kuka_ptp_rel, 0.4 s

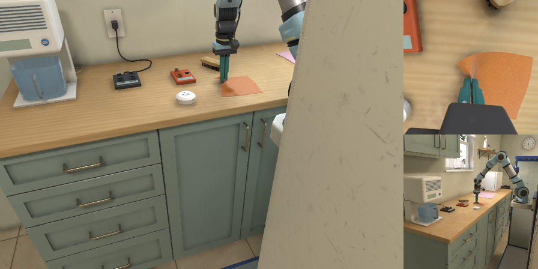R joints 64 28 -25 115 18 40 -6, 208 -595 930, 0 0 -100, -100 8 0, 2. Torso joints 666. Camera 603 342 1375, -25 -78 -57, -95 32 -1

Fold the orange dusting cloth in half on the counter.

PTP_REL {A1 8.68, A2 -2.30, A3 2.21, A4 0.84, A5 7.01, A6 2.46, A7 -11.67}
GRIP(0.9)
